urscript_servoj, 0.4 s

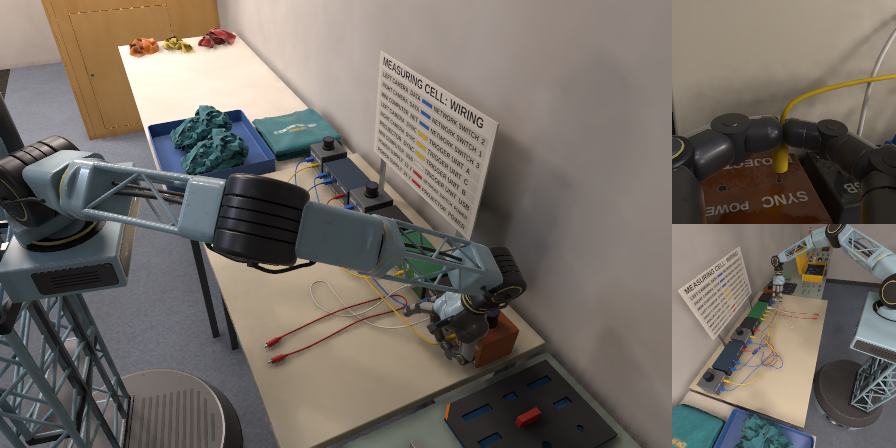R joints 44 77 48 65 -40 68 -105, 811 -239 37, -14 24 -96, -23 93 27, 0, tips 0 -13 158, 30 95 176, 0 7 161, -30 95 176. Torso joints 605. Base. Camera 413 -843 909, 19 76 -62, 97 -23 1
servoj([0.7678, 1.3431, 0.8394, 1.1322, -0.7037, 1.1877, -1.8311])
rq_move(255)
set_thumb([0.000, -0.013, 0.158])
set_index([0.030, 0.095, 0.176])
set_middle([0.000, 0.007, 0.161])
set_ring([-0.030, 0.095, 0.176])
set_torso([0.605])
set_base([0.000, 0.000, 0.0000])

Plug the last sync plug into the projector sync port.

servoj([0.7550, 1.3483, 0.8427, 1.1083, -0.7042, 1.2064, -1.8520])
set_thumb([0.000, -0.001, 0.150])
set_index([0.030, 0.094, 0.176])
set_middle([0.000, -0.013, 0.147])
set_ring([-0.030, 0.096, 0.176])
set_base([0.000, 0.000, -0.0001])
